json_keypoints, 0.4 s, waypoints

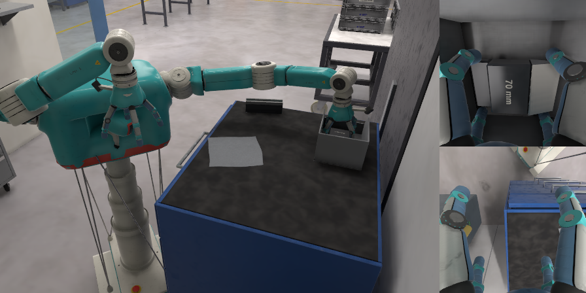R 418 24 219, 0 0 -100, 0 100 0, 126, tips 0 -73 123, 72 0 123, 0 72 123, -72 0 123. L 433 738 25, 4 13 -99, 100 -1 4, 112, tips 0 60 123, 58 0 124, 0 -64 124, -63 0 123. Camera 1213 -86 673, -76 34 -55, 41 91 0
{"right": {"points": [417.8, 24.3, 338.9, 417.6, -48.7, 218.9, 417.5, 97.4, 218.9], "thumb": [0.0, -72.6, 123.2], "index": [72.4, 0.0, 123.3], "middle": [0.0, 72.4, 123.3], "ring": [-72.4, 0.0, 123.3]}, "left": {"points": [428.7, 722.5, 143.5, 499.0, 737.4, 27.1, 367.6, 738.4, 22.1], "thumb": [0.0, 60.4, 123.4], "index": [57.9, 0.0, 123.6], "middle": [0.0, -64.5, 123.9], "ring": [-62.5, 0.0, 123.1]}}

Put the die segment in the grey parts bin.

{"right": {"points": [417.8, 24.3, 339.1, 417.6, -48.7, 219.0, 417.5, 97.4, 219.1]}, "left": {"points": [428.3, 722.2, 143.1, 498.8, 737.2, 26.6, 366.8, 738.1, 21.7], "thumb": [0.0, 62.8, 123.4], "index": [62.0, 0.0, 123.5], "middle": [0.0, -62.7, 123.8]}}
